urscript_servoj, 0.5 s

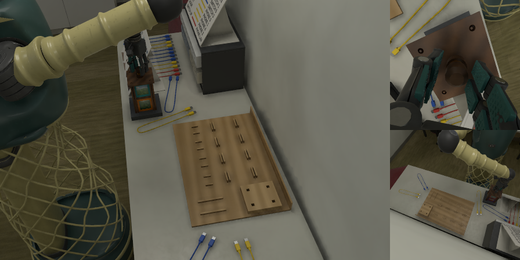R joints 110 7 61 119 -83 -58 -120, 496 147 1063, 0 0 -100, -70 72 0, 44. Torso joints 838. Base. Camera 367 -1327 2068, 17 70 -70, 96 -29 -5
servoj([1.9203, 0.1300, 1.0600, 2.0785, -1.4563, -1.0086, -2.0883])
rq_move(154)
set_torso([0.838])
set_base([0.000, 0.000, 0.0000])

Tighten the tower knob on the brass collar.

servoj([1.9177, 0.1316, 1.0612, 2.0800, -1.4591, -1.0096, -2.1152])
rq_move(245)
